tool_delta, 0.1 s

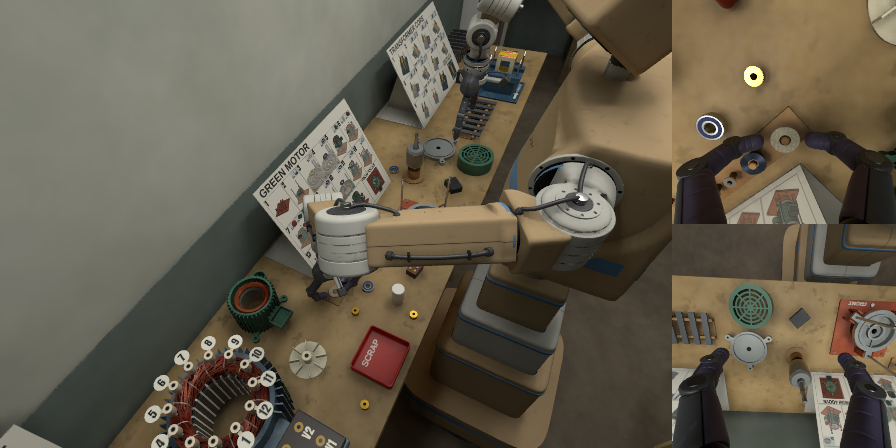R 297 644 906, 0 100 0, -49 0 -87, 126, tips 0 -72 146, 0 72 146. L -75 850 503, 0 100 0, -93 0 -36, 42, tips 0 30 130, 0 -29 131. Base. Camera 862, -7 76 65, 100 9 0

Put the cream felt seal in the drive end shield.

R500500500t500500500i500501500 L500500501500500500499t500499500i500500500 B500500500
